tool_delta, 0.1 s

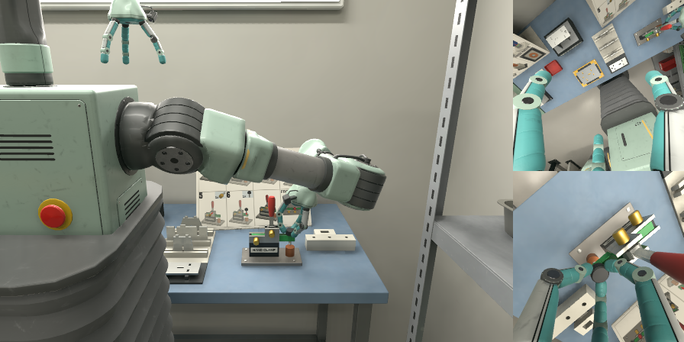R 104 459 939, -25 97 0, -37 -10 93, 22, tips 0 -18 146, 20 7 147, -13 12 144. L -334 -30 966, 0 100 0, 100 0 0, 142, tips 0 82 147, 71 -41 147, -71 -41 147. Base. Camera 554, 0 28 96, 100 0 0

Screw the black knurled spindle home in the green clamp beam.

R502500500500500523485t501515493i475492486m508485494 L500500500500500500500 B500500500
